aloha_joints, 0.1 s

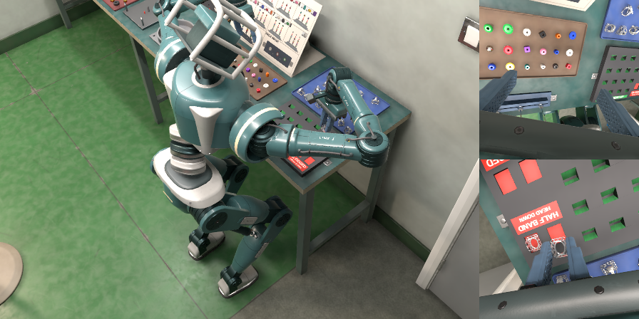R joints 95 55 -93 121 -76 93 -105, 345 -202 74, -19 3 -98, 15 99 0, 20. L joints 83 68 -55 118 -66 101 -130, 360 243 197, -1 -33 -94, -10 -94 33, 110. Torso joints 266. Base. Camera -522 -972 1343, 34 52 -78, 79 -61 -7
[1.445, 1.184, -0.952, 2.057, -1.147, 1.764, -2.265, 1.00, 1.663, 0.965, -1.618, 2.113, -1.330, 1.621, -1.839, 0.18, 0.266, 0.000, 0.000, 0.000]

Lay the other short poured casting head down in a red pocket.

[1.445, 1.184, -0.953, 2.058, -1.147, 1.764, -2.265, 1.00, 1.633, 0.966, -1.625, 2.137, -1.351, 1.632, -1.968, 0.15, 0.266, 0.000, 0.000, 0.000]
